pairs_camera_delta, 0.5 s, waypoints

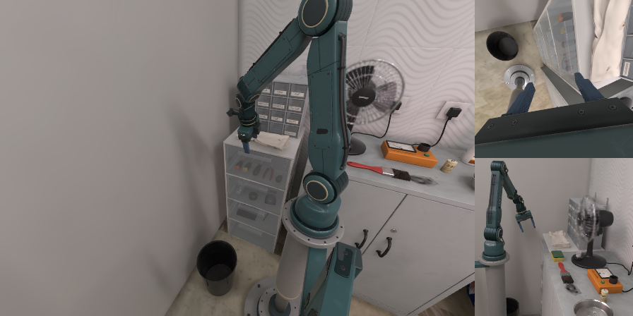R 58 -64 781, 14 60 79, 40 -76 51, 79. Camera 719, 0 -82 -57

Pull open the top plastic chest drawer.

position x=-3 y=+54 z=+62 rotation rx=+32.1 ry=+8.6 rz=-12.4 grip=-20
